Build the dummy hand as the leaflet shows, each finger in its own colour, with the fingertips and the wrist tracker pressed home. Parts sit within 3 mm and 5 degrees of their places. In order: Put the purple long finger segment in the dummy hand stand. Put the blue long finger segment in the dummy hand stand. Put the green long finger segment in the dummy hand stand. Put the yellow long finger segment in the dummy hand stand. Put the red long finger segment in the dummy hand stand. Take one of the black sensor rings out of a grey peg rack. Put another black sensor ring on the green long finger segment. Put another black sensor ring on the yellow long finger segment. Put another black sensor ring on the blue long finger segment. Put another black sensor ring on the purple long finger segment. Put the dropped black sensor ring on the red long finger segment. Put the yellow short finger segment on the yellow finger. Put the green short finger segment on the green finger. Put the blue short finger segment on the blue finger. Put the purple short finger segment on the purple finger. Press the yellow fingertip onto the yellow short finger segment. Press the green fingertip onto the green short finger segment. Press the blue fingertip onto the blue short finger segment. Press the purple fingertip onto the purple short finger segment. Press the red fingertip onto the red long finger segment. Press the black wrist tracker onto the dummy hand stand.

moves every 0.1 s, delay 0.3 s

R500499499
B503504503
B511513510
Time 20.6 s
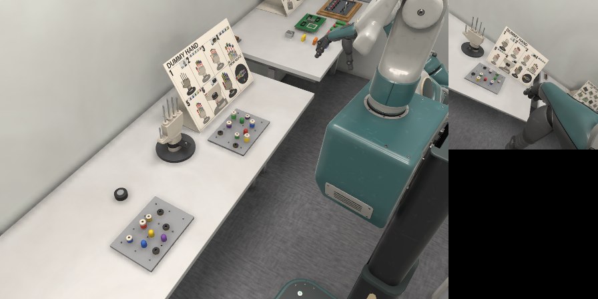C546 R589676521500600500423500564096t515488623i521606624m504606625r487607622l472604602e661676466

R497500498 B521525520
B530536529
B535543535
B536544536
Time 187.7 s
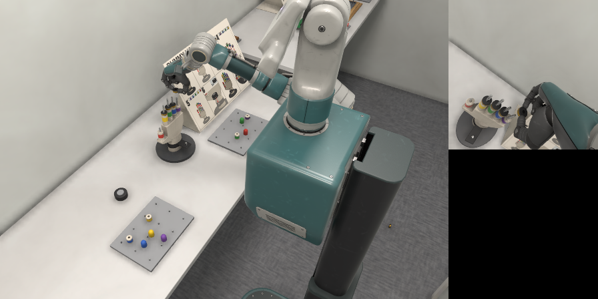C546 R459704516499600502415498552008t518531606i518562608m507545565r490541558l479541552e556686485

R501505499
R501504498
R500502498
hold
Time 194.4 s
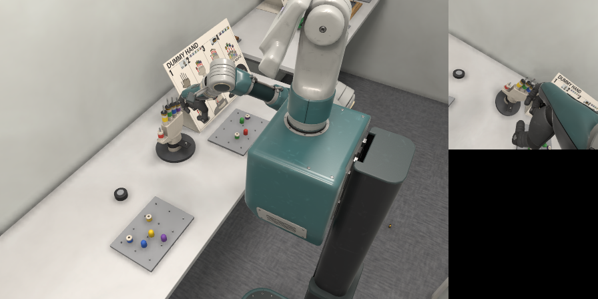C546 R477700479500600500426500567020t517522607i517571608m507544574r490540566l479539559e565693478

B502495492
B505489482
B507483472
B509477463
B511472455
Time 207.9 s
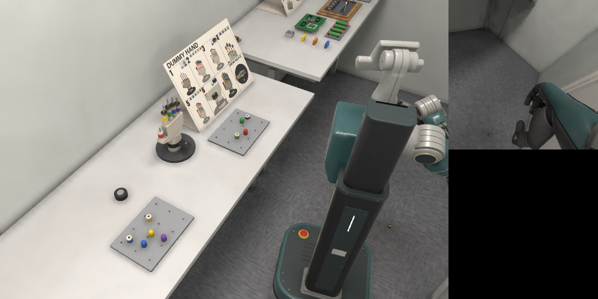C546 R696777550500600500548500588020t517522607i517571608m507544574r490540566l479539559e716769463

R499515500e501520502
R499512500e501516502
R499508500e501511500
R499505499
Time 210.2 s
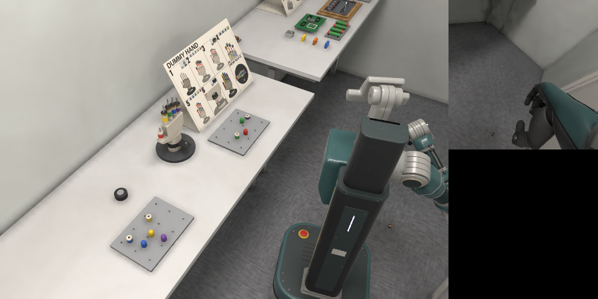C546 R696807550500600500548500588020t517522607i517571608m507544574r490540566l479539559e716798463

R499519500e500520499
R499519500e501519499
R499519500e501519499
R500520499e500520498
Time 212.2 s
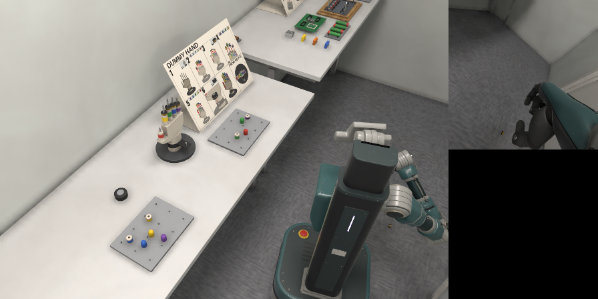C546 R695851550500600500548500588020t517522607i517571608m507544574r490540566l479539559e716841463

R499521500e500521499
R500521500e500521499
R500520500e500521499
R499520500e500521499
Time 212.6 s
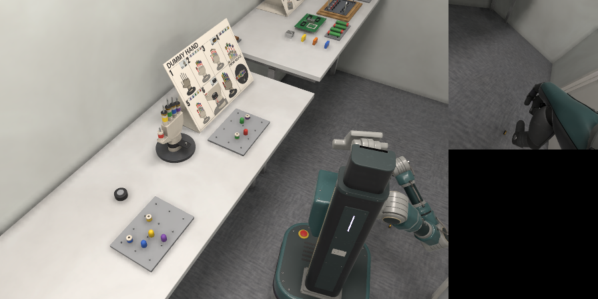C546 R695860550500600500548500588020t517522607i517571608m507544574r490540566l479539559e716850463

R499519500e500520499
R499519500e500520499
R500519500e500520499
R500518499e501520500
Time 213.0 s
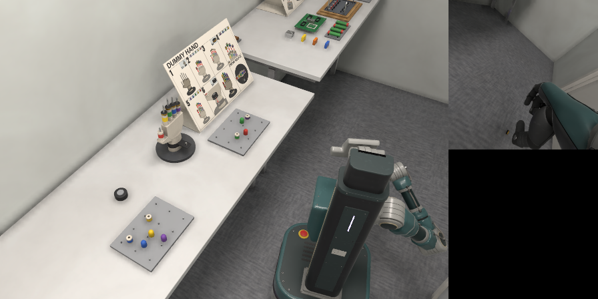C546 R695868550500600500548500588020t517522607i517571608m507544574r490540566l479539559e716859463

R500515499e502520502
R499511500e501516503
R499508500e500510501
R499504500
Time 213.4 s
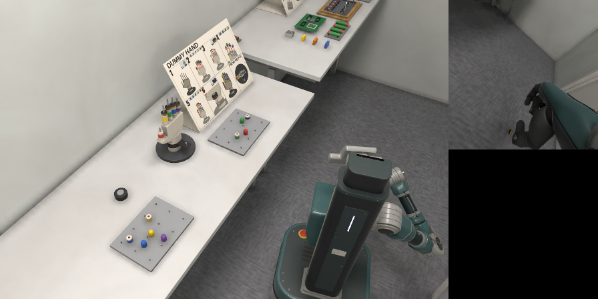C546 R695876550500600500548500588020t517522607i517571608m507544574r490540566l479539559e716868463

hold
hold
R502504500
R504507499
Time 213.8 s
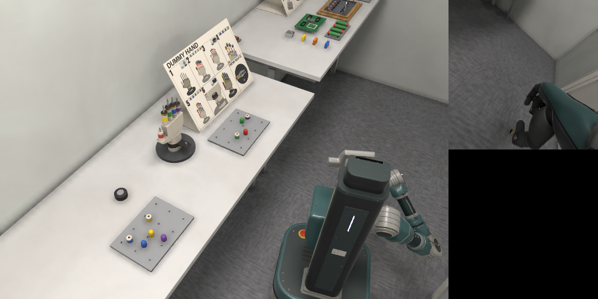C546 R695879550500600500548500588020t517522607i517571608m507544574r490540566l479539559e716872464

R507512498
R511517497500501500500
R515524496
R518529495
R520534495500501500500
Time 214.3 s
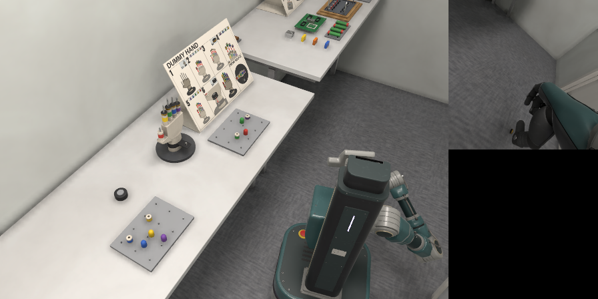C546 R697882549500600500548500588020t517522607i517571608m507544574r490540566l479539559e716872461

R520535495
R521535495501502499500
R522535496
R522536496
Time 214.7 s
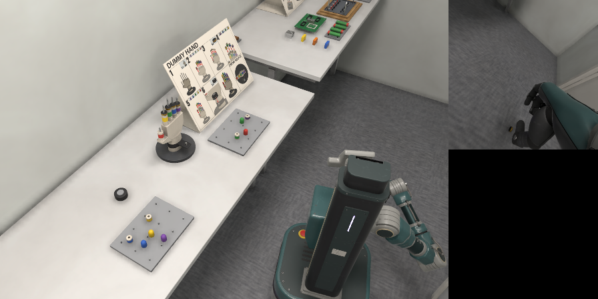C546 R704894548499600500549501587020t517522607i517571608m507544574r490540566l479539559e716872451

R522536495500501500500
R521536494500502500500
R520536495
R517537495
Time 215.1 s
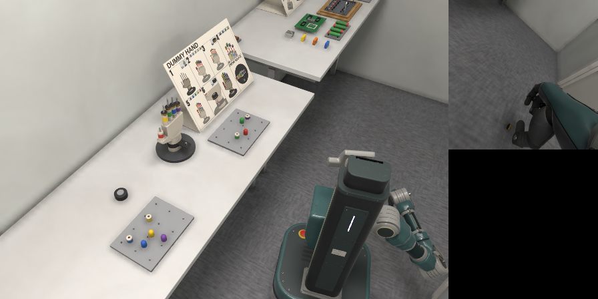C546 R713908546500600500550500587020t517522607i517571608m507544574r490540566l479539559e714872443

R514538496500501499500
R511537497
R508534499
R504529499
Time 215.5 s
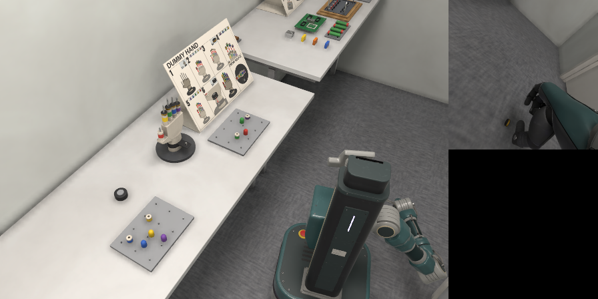C546 R722926544499600500552500586020t517522607i517571608m507544574r490540566l479539559e712874440

R502523499
R500517499
R500513500
R499509501
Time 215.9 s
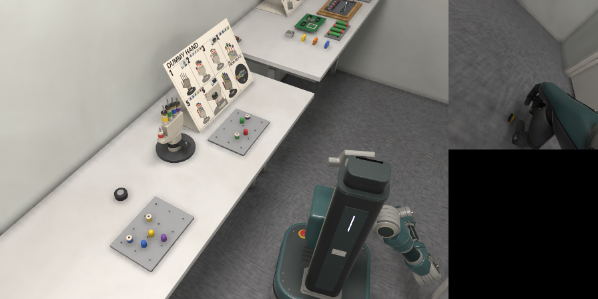C546 R726939543500600500552500585020t517522607i517571608m507544574r490540566l479539559e708878441

R499507501
hold
hold
hold
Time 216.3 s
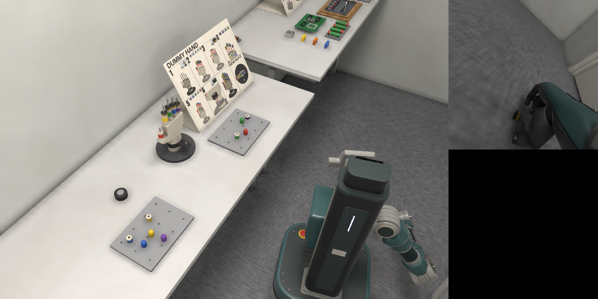C546 R726947543500600500552500585020t517522607i517571608m507544574r490540566l479539559e706880442

hold
hold
R502500501
hold
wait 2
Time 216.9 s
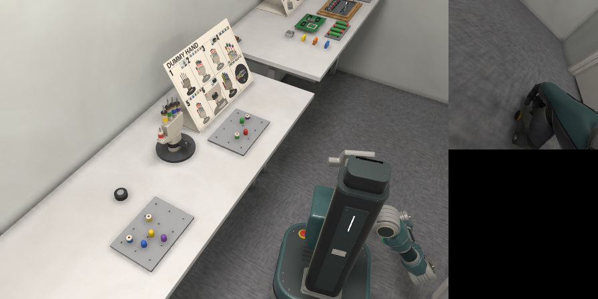C546 R726948543500600500552500585020t517522607i517571608m507544574r490540566l479539559e705880442

R500500499
R500501499
R500503498
R499506498
R499507498
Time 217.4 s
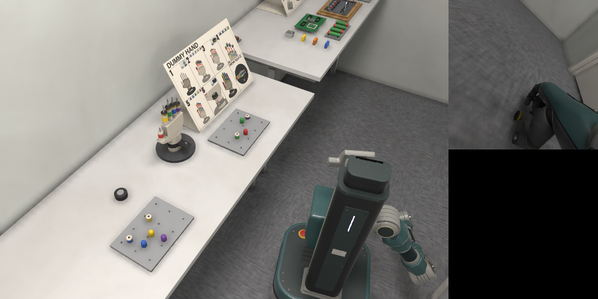C546 R727948543500600500552500585020t517522607i517571608m507544574r490540566l479539559e705880442

R500507499
R500506500
R499506500
R499505500
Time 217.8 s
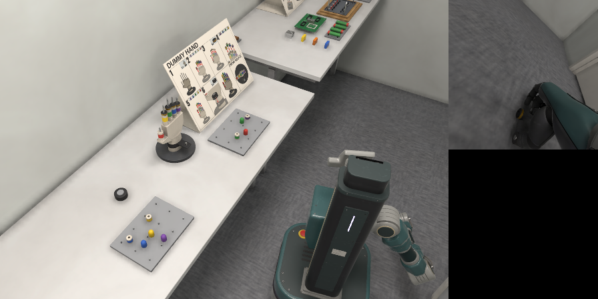C546 R726951543500600500552500585020t517522607i517571608m507544574r490540566l479539559e704881442

R499504500
R500502500
R500501499
hold
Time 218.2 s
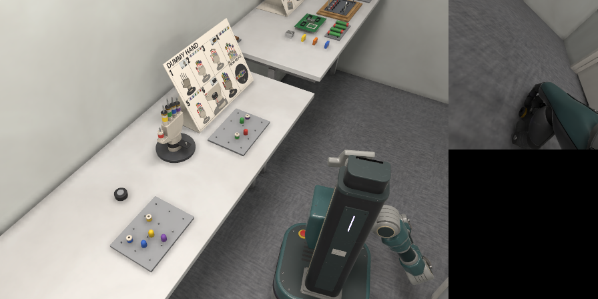C546 R726954543500600500552500585020t517522607i517571608m507544574r490540566l479539559e703882443

R500500500
hold
hold
Rt500503500i500497500
Rt500505500i500495500
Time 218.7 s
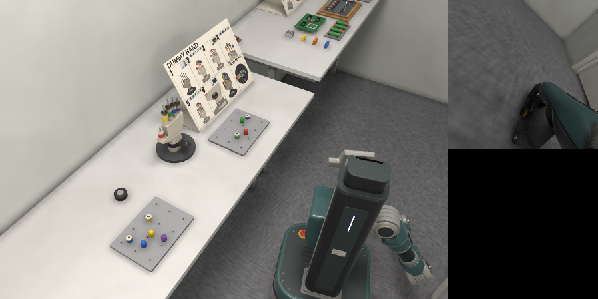C546 R726954542500600500552500585020t517522607i517571608m507544574r490540566l479539559e703882443

hold
Rt500503500i500495500
Rt500502500i500495500
Ri501495500
Rt501502500i501495500
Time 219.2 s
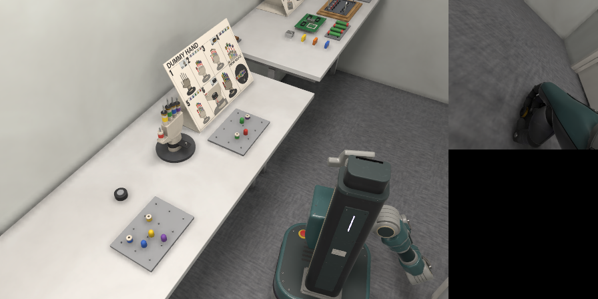C546 R726954542500600500552500585013t517527607i517566608m507544574r490540566l479539559e703882443

Rt501503500i501495500
Rt500501499i500499499
Rt500503498i500497498m500500498r500500498l500501498
Rm500500497r500500497l500500497
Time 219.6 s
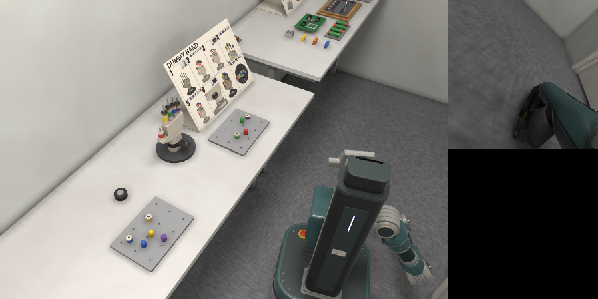C546 R726954542500600500552500585009t517528607i518561608m507544574r490540566l479539559e703882443

Rt500504498i501495498m500500497
Rt500503499m500500497r500500497l500500498
Rm500500497r499500497l501501498
Rm500500497l501501498
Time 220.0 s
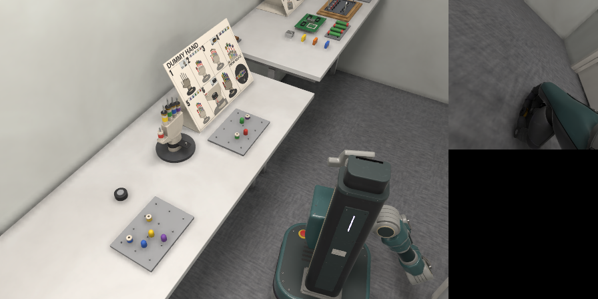C546 R726954542500600500552500585007t518530606i518561608m507544572r491540564l479539557e703882443

Rm500500497r500500497l500501498
R500498500
R500496500m500500497r500501498l500501498
R500493500
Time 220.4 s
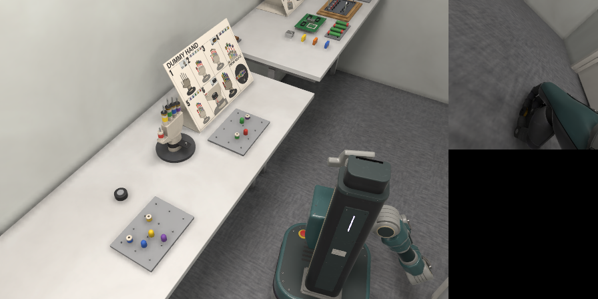C546 R726954542500600500552500585007t518531606i518562608m507544568r490540561l479540555e703882443

R500491500e506496498
R500488500r500501499
R499486501
R498483501500500499500
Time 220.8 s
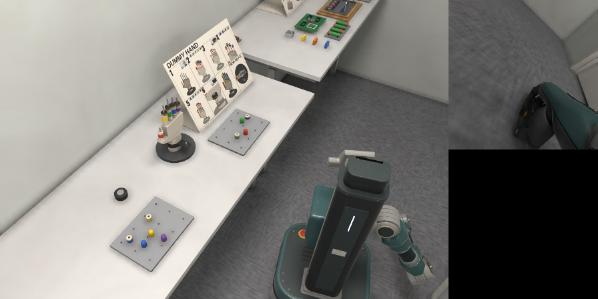C546 R726953542500600500552500585007t518531606i518562608m507544565r490541558l479541553e703882442

R496480502499499497500
R493478503498497494500
R491478505498496492500
R487479505497496490500
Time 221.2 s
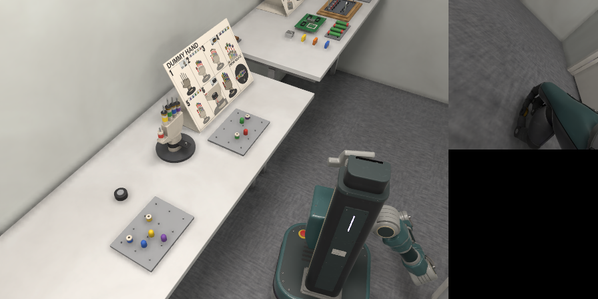C546 R726946543501600500552500585007t518531606i518562608m507544565r490542558l479541552e706880441

R484479505496495489500
R484478505496494488500
R484477505496494488500
R483477505496495488500
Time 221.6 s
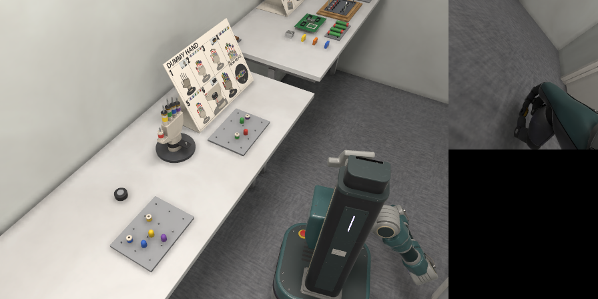C546 R722937544514599496547497588007t518531606i518562608m507544565r490542558l479541552e706880442

R483478505496495488500
R483478505496494488500
R484477505496494487500
R484477505496495487500
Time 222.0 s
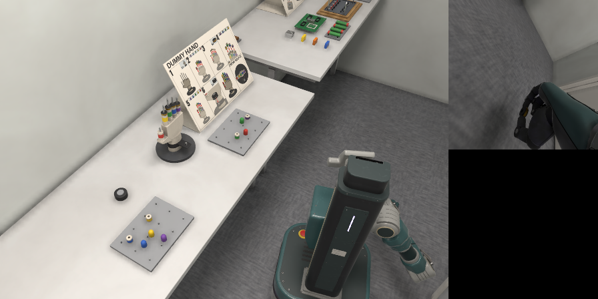C546 R716929546530595493540494592007t518531606i518562608m507544565r490542558l479541552e705881445

R484478505496495488500
R484478506496494488500
R484478506496494488500e500501517
R483478505496495488500
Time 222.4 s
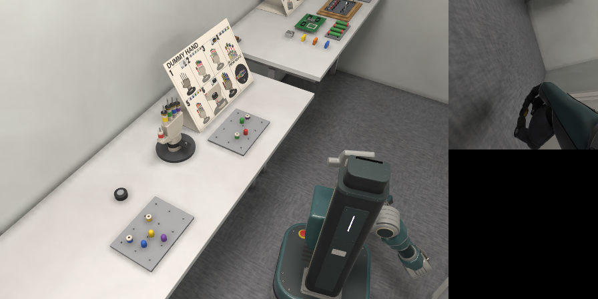C546 R709918548550586491530493595007t518531606i518562608m507544565r490542558l479541552e704883450

R483479504496495488500
R484479504496494488500
R485480505496494488500
R486481505497495489500
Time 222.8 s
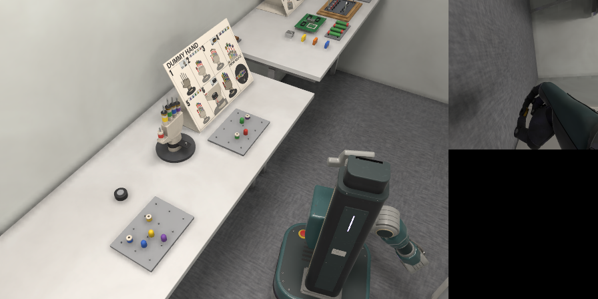C546 R703908551565576491521494598007t518531606i518562608m507544565r490542558l479541552e704884457

R488483504497496490500
R489485503497497492500
R490487503498497493500
R492489503498497493500
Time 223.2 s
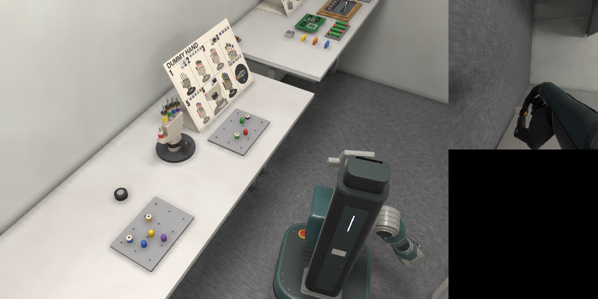C546 R697899553577563494512496599007t518531606i518562608m507544565r490542558l479541552e702885464

R493490502498497494500
R494492501498498495500
R496493501499499496500
R497495501
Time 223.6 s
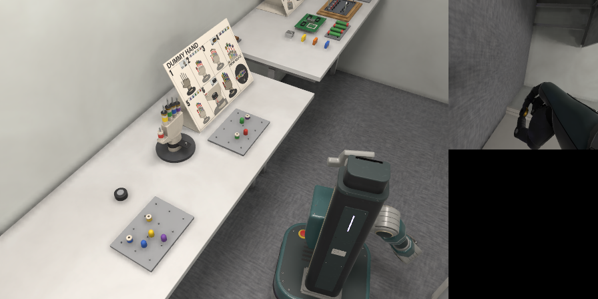C546 R693894554584554495507499600007t518531606i518562608m507544565r490542558l479541552e701885469

R498497501500499499500
R498498500t499501499i501494497
hold
hold
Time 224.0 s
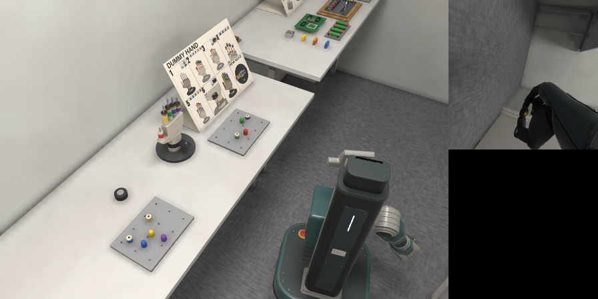C546 R692891554586551496505500600007t518531606i518562608m507544565r490542558l479541552e700885471

hold
R500499500
R500496500e503495502
R500492500e503491502
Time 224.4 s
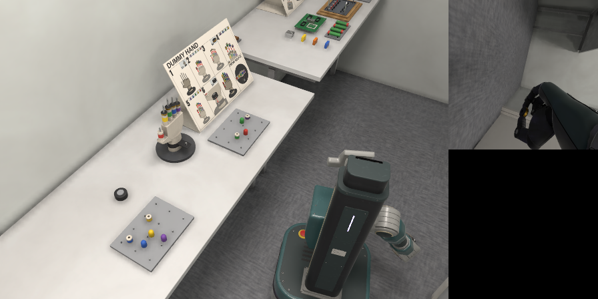C546 R692891554586550496504500600007t517530607i518561608m507544565r490542558l479541552e700885471

R500489500e501488500
R500486500e500486499
R499483500e500482500
R499479500e500480500
R500476500e500479501
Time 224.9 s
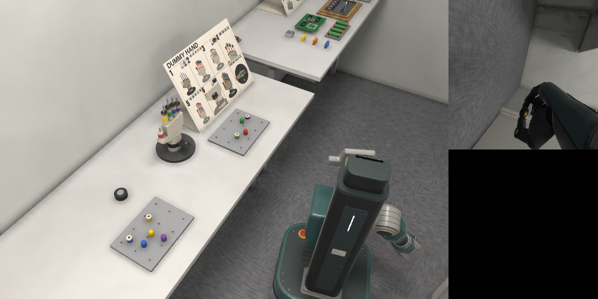C546 R692889554586550496504499600007t517530607i518561608m507544565r490542558l479541552e701882472

R500474499e500479501
R500476499e500479501
R499477500e500479501
R500479500e500479500
